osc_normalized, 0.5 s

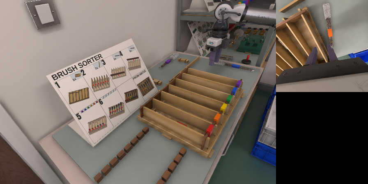R 622 -309 944, 0 0 -100, -18 -98 0, 33. Base. Camera 404 451 1308, 58 -58 -58, -75 -65 -10

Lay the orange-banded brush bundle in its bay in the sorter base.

[0.047, -0.263, -0.357, -0.004, -0.007, -0.016, 0.45, 0.000, 0.000, 0.000]
